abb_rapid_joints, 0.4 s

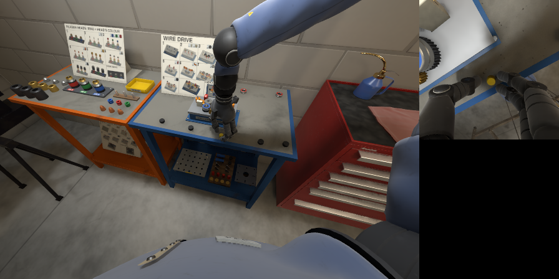R joints 123 27 -125 128 -58 12 -29, 587 -93 24, 0 0 -100, -82 -58 0, 30, tips 0 -27 176, 15 26 178, -15 26 178. Torso joints 605. Base. Camera 133 -10 536, 63 -4 -77, -7 -100 0
MoveAbsJ [123.2,26.6,-124.8,128.2,-58.1,12.0,-29.4], vmax, fine, tool0;
g_MoveTo 30.0;
Set_thumb [0.0,-27.0,176.4];
Set_index [15.2,25.5,178.1];
Set_middle [-15.2,25.6,177.9];
Set_torso [605.4];
Set_base [0.0,0.0,0.0];

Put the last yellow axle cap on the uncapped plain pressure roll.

MoveAbsJ [123.1,26.6,-124.8,128.2,-58.1,11.8,-29.3], vmax, fine, tool0;
g_MoveTo 21.0;
Set_thumb [0.0,-22.0,176.4];
Set_index [15.2,20.5,178.1];
Set_middle [-15.2,20.6,177.9];
